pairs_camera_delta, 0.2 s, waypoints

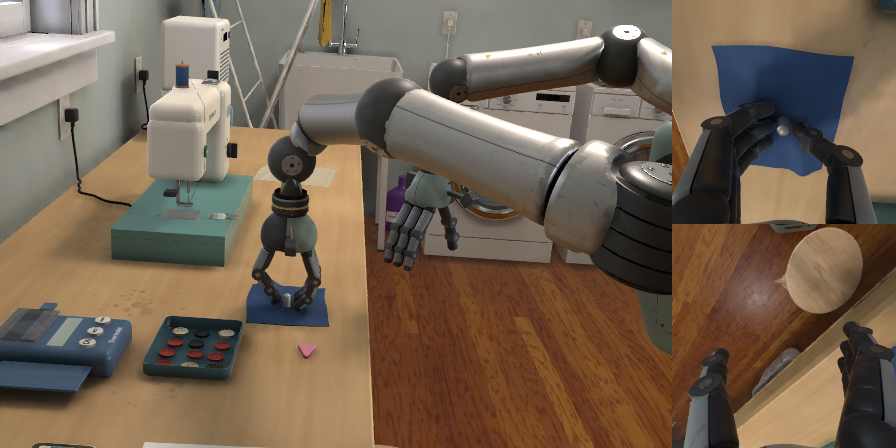R 162 46 1471, -6 95 30, -72 17 -67, 126, tips 0 -75 145, 23 74 147, 0 74 147, -23 74 147. L -82 120 1376, -5 95 31, -100 -5 -2, 20, tips 0 18 144, 23 -20 146, 0 -20 146, -23 -19 146. Camera 556, 7 -95 -30

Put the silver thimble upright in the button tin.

R: position x=+0 y=+0 z=+0 | L: position x=-1 y=+3 z=+0 rotation rx=-0.2 ry=-0.1 rz=+0.4 grip=-1 thumb thumb_x=+0 thumb_y=+1 thumb_z=+1 index index_x=+0 index_y=+1 index_z=+0 middle middle_x=+0 middle_y=+1 middle_z=+0 ring ring_x=+0 ring_y=+0 ring_z=+0
